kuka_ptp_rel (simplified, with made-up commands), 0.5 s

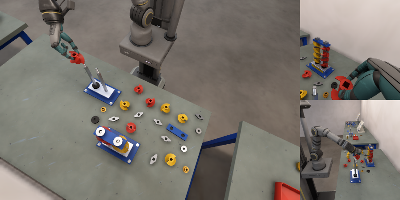R joints 14 10 -21 99 54 66 -50, 476 -91 1067, -4 50 -87, 100 9 1, 12, tips 13 21 105, 12 55 105, 5 38 53. Torso joints 515. Base. Camera 707 327 1502, -41 -12 -90, -44 90 8

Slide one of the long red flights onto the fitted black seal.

PTP_REL {A1 -0.08, A2 -1.86, A3 -0.09, A4 2.85, A5 -0.54, A6 -1.37, A7 -0.22}
GRIP(0.0)
